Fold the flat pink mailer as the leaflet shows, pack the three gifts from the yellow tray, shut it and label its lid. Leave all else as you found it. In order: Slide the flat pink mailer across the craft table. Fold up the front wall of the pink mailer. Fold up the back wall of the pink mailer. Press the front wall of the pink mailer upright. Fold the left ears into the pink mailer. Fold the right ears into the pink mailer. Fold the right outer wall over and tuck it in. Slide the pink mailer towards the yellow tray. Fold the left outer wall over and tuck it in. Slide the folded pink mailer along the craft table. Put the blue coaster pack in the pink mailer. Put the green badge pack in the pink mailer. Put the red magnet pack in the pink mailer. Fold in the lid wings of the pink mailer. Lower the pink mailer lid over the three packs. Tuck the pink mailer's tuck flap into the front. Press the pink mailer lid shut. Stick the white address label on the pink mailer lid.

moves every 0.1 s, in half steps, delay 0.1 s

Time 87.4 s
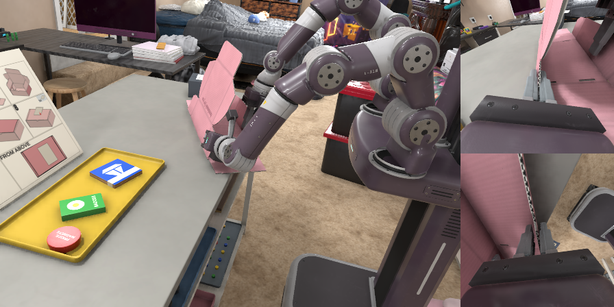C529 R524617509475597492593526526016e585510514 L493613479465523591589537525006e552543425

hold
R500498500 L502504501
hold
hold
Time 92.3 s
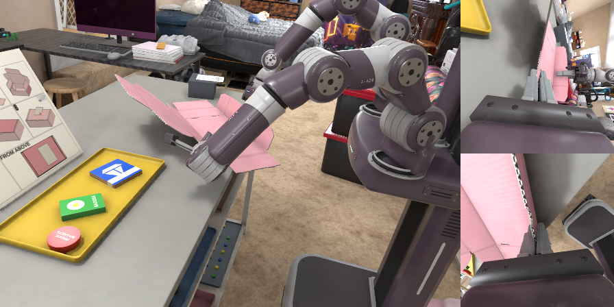C529 R524618514475596487585528544007e585511518 L490608450491536593551422536007e545541408

R500498509498490499500 L509502500495496482500
R500498509498490499500 L509502500495496482493
R503500508500490500500 L510502498496496480500
R501498507500492500500 L508506506498496486500
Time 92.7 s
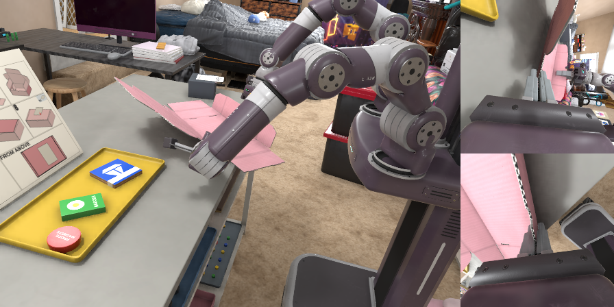C529 R523618516476596484581528551007e585512520 L491609450493541591538417540005e545539408

L504512524499498493500
L501516540
L498518546
L499518544
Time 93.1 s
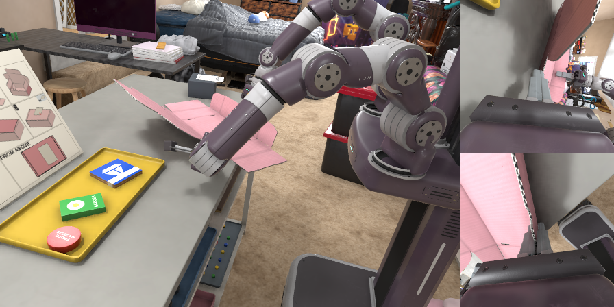C529 R523617517477596484580528554007e585512520 L492612455495542591531415541000e544540411

L501516540
L502510534501502503500
L503496526506508507500
L503486517508512511500
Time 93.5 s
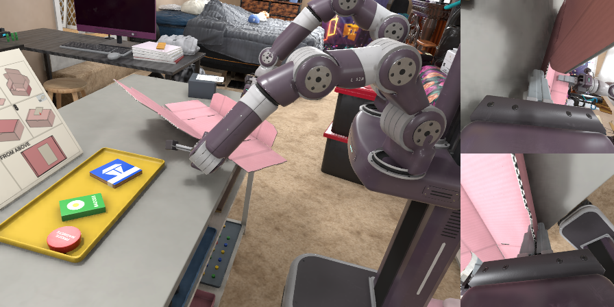C529 R523617517477596484580528554007e585512520 L491616464496542591532415541000e542543416

L506486512507518514500
L506490510506522516500
L507494508506520516500
L510496507506518516500
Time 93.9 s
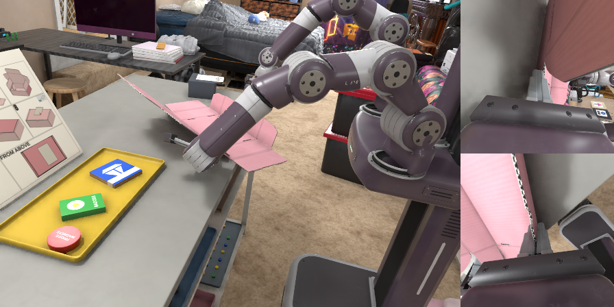C529 R523618517477596484580528553007e585512520 L492614466504537593545417532000e541546417

L508496506506518516500
L508496506507518514500
L507498508507518514500
L507498508506518516500
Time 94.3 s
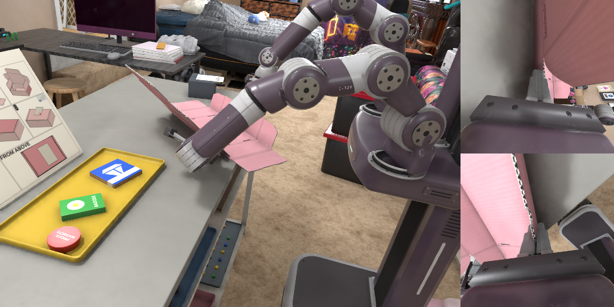C529 R523618517477596484580528554007e585512520 L493613468513534593559422521000e539549417

L506498507507518517500
L505496513508518515500
L499490526510514516500
L494484537510512516500
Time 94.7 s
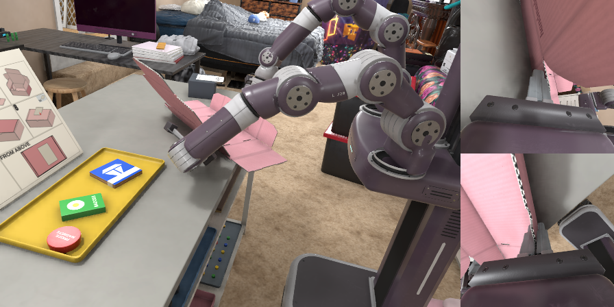C529 R523618517477596484580528553007e585512520 L494613470522531592570429508000e537554419

L489478546507510512500
L489476550
L490476549499496497500
L496480545494490490500
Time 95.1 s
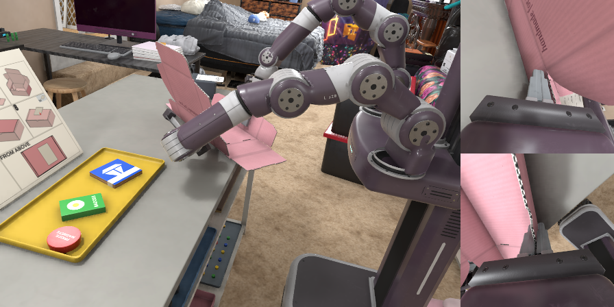C529 R523618517477596484580528553007e585512520 L492609479526528592576435499000e535556424

L503486539488484483500
L511492534485482480500
L514500531483482481500
L514504527483484481500
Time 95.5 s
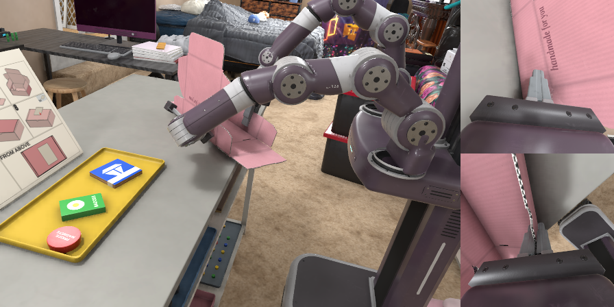C529 R523618517477596484580528553007e585512520 L492607487521533592567427511000e537549429

L514504522483484481500
L512504517485486484500
L508502511
hold
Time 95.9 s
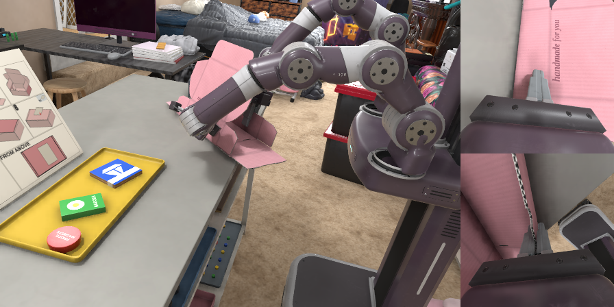C529 R523618517477596484580528553007e585512520 L494608492515542590555421528000e540543432

hold
R501498498499498502519 L502506501498498499500
R503492499 L502512501495496496500
R510466502 L504510502495496496500
